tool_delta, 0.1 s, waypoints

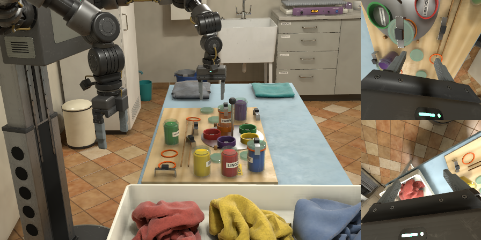R -196 455 1080, 0 100 0, 35 0 94, 110. L 105 534 1636, 0 100 0, -99 0 17, 72. Base. Camera 1522, -1 36 93, 100 4 0

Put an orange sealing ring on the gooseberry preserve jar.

R500499500 L472541526499501502500 B499500500
